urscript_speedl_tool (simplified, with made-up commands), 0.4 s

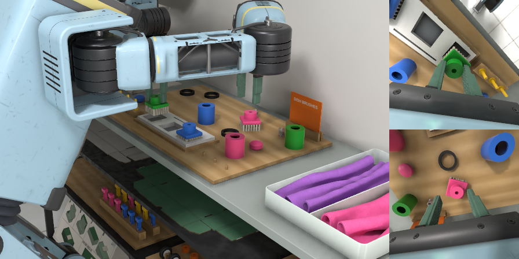R 143 504 1459, 0 100 1, -57 0 82, 51. L -103 526 1511, 1 100 0, -89 1 45, 33. Base. Camera 612, 0 38 92, 100 0 0

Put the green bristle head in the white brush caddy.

right: speedl(in_tool([0.000, 0.000, 0.000, 0.00, 0.00, 0.00]), a=5)
right: rq_move(136)
left: speedl(in_tool([0.013, 0.008, 0.012, 0.00, 0.00, -0.05]), a=5)
left: rq_move(197)
set_base([0.000, 0.000, 0.000])
